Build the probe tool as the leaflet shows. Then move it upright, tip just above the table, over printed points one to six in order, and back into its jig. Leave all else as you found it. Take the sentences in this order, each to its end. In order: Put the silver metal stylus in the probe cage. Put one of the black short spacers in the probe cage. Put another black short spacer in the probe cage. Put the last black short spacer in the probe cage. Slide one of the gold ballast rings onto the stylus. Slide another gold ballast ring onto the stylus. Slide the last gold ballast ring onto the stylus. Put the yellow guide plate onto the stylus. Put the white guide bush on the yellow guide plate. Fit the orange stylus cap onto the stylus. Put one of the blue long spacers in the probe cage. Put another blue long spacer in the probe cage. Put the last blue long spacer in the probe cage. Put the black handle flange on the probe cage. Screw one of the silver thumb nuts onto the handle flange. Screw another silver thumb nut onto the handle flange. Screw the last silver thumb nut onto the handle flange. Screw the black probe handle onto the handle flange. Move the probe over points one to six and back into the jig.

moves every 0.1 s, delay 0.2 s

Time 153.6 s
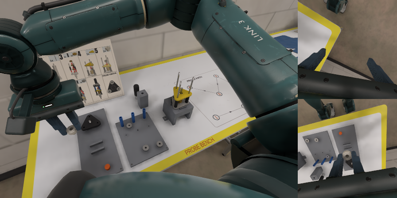C546 R452572297500600501410500456022e519509326 L392595244501600500428500431110e379535171 E474546

R535498527
R536500527
R536500526
R537500525
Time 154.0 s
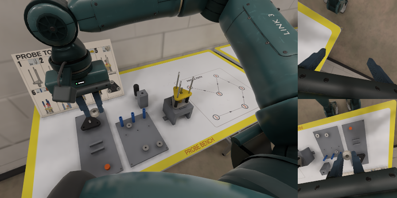C546 R464568306500600501410500456022e535507331 L392595244501600500428500431110e379535171 E474546

R536500525e541504501
R536500525
R536500526
R536500526
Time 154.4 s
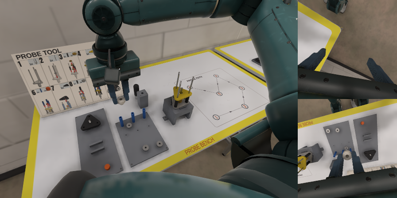C546 R480568317500600501410500456022e553509333 L392595244501600500428500431110e379535171 E474546

R536500526
R535500526e534506492
R535500526
R535500526
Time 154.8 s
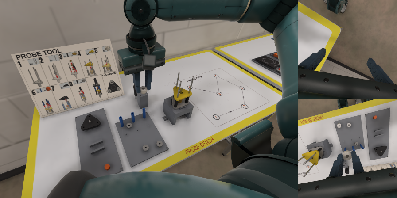C546 R495568329500600501410500456022e570513331 L392595244501600500428500431110e379535171 E474546

R535500526
R535500526
R536500525
R536500525
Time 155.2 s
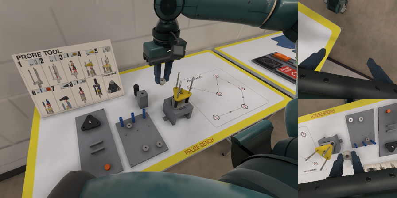C546 R510569340500600501410500456022e584517327 L392596244501600500428500431110e379535171 E474546

R534501523e519505487
R532502520
R525504516
R517508513
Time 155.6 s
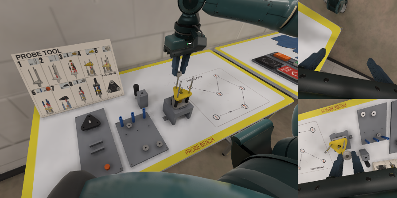C546 R527568352500600501410500456022e594520322 L392595244501600500428500431110e379535171 E474546

R509510508
R503509503
R500507500
R499505500
